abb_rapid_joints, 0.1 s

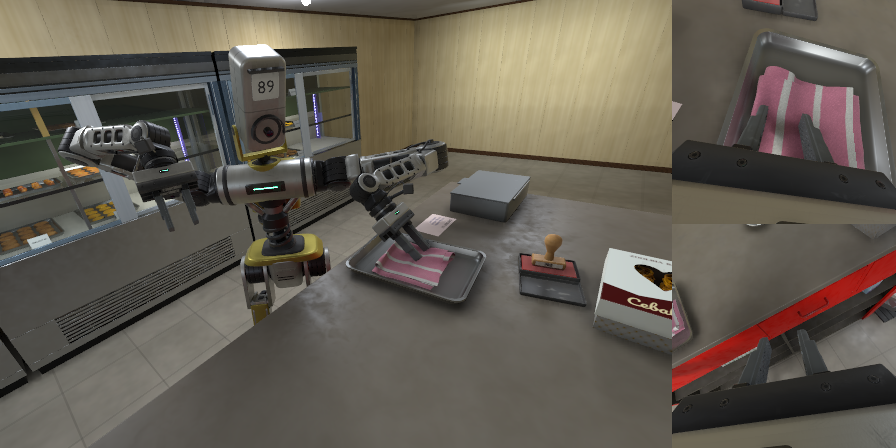R joints 151 49 -116 119 -75 57 42, 435 -119 190, 62 33 -71, 47 -88 0, 36. L joints 132 78 -126 139 -126 101 105, 382 391 22, 47 56 -68, 77 -64 0, 41. Torso joints 464. Camera 1039 165 445, -90 4 -44, 8 99 -8
T_ROB_R: MoveAbsJ [150.9,49.0,-116.1,119.3,-74.8,56.7,42.2], vmax, fine, tool0;
T_ROB_R: g_MoveTo 35.8;
T_ROB_L: MoveAbsJ [131.6,77.7,-126.1,139.1,-126.2,101.2,105.3], vmax, fine, tool0;
T_ROB_L: g_MoveTo 41.0;
Set_torso [464.0];

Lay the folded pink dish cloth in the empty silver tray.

T_ROB_R: MoveAbsJ [150.9,48.9,-116.1,119.2,-74.8,56.7,42.2], vmax, fine, tool0;
T_ROB_L: MoveAbsJ [131.5,78.0,-126.2,139.0,-126.2,101.1,105.0], vmax, fine, tool0;
T_ROB_L: g_MoveTo 41.3;
